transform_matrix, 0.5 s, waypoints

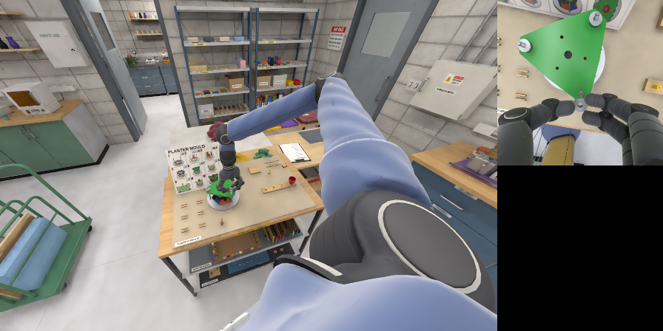R 655 -404 1024, 4 -2 -100, -28 -96 0, 12, tips 0 -19 159, 15 16 160, -15 14 160. Base. Camera 120 -65 1743, 57 -50 -65, -66 -75 0
matrix: 0.960 -0.279 0.040 0.655 -0.278 -0.960 -0.016 -0.404 0.043 0.005 -0.999 1.024; gripper: 0.012; thumb: 0.000 -0.019 0.159; index: 0.015 0.016 0.160; middle: -0.015 0.014 0.160
base: 0.000 0.000 0.000

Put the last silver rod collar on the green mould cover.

matrix: 0.960 -0.278 0.040 0.664 -0.278 -0.960 -0.016 -0.407 0.043 0.004 -0.999 1.011; gripper: 0.000; thumb: 0.000 -0.015 0.157; index: 0.015 0.011 0.158; middle: -0.015 0.012 0.159
